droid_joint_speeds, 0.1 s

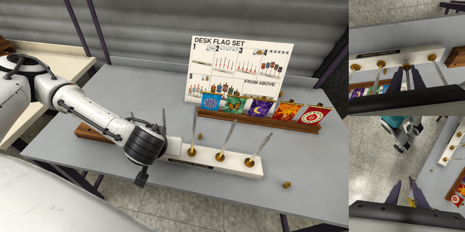R joints 133 81 -98 122 -64 115 -73, 300 -361 338, 0 1 -100, 87 50 0, 38. L joints 76 46 -105 136 31 -93 111, 411 194 83, 55 15 -82, -26 97 0, 29. Torso joints 354. Base. Head 25 48. Camera 141 33 561, 61 28 -74, 42 -91 0

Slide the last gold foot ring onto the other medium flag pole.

[0.00, 0.00, 0.00, 0.00, 0.00, 0.00, 0.00, 0.70, -0.05, -0.01, -0.03, -0.04, -0.07, 0.03, 0.01, 0.99, 0.000, 0.000, 0.000, 0.00, 0.00, 0.00]
